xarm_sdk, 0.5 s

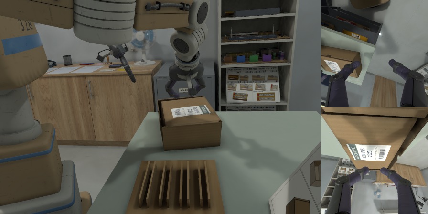R 505 -134 936, 16 63 -76, -97 23 -2, 27, tips 0 -22 146, 0 22 147. L 403 158 937, 33 -24 -91, 14 97 -21, 69, tips 0 43 146, 0 -43 147. Base. Camera 234 -851 1169, 25 91 -33, 96 -28 -7
right.set_servo_cartesian([504.6, -134.4, 935.8, -178.8, 40.3, -102.7])
right.set_gripper_position(184)
right.move_thumb(0.0, -21.8, 146.0)
right.move_index(0.0, 22.1, 146.7)
left.set_servo_cartesian([402.7, 158.4, 936.7, -167.1, 20.4, 176.6])
left.set_gripper_position(468)
left.move_thumb(0.0, 42.9, 145.6)
left.move_index(0.0, -43.1, 146.7)
base.move(0.0, 0.0, 0.0)

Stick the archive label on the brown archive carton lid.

right.set_servo_cartesian([522.7, -128.6, 888.0, -177.9, 40.1, -102.6])
right.set_gripper_position(0)
right.move_thumb(0.0, -6.4, 141.1)
right.move_index(0.0, 2.1, 139.7)
left.set_servo_cartesian([402.6, 158.4, 936.6, -167.1, 20.4, 176.6])
left.set_gripper_position(471)
left.move_thumb(0.0, 43.1, 145.6)
left.move_index(0.0, -43.4, 146.7)
